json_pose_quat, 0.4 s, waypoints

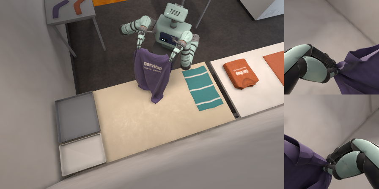R 529 -133 601, 67 7 -74, 74 7 67, 0, tips 15 37 103, 19 48 106, 5 44 104. L 531 120 603, 67 -7 -74, -74 8 -67, 0, tips 15 -43 102, 19 -51 107, 6 -43 104. Base. Camera 1140 145 1430, -32 -12 -94, -41 91 3
{"right": {"position": [0.529, -0.133, 0.601], "rotation": [0.241, 0.626, 0.691, 0.268], "gripper": 0.000, "thumb": [0.015, 0.037, 0.103], "index": [0.019, 0.048, 0.106], "middle": [0.005, 0.044, 0.104]}, "left": {"position": [0.531, 0.120, 0.603], "rotation": [0.239, -0.623, 0.694, -0.269], "gripper": 0.000, "thumb": [0.015, -0.043, 0.102], "index": [0.019, -0.051, 0.107], "middle": [0.006, -0.043, 0.104]}, "base": [0.000, 0.000, 0.000]}

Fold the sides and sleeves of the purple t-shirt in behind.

{"right": {"position": [0.529, -0.133, 0.602], "rotation": [0.244, 0.632, 0.686, 0.266], "thumb": [0.018, 0.065, 0.085], "index": [0.016, 0.025, 0.093], "middle": [0.004, 0.035, 0.099]}, "left": {"position": [0.531, 0.122, 0.602], "thumb": [0.018, -0.066, 0.086], "index": [0.016, -0.023, 0.092], "middle": [0.005, -0.034, 0.098]}}
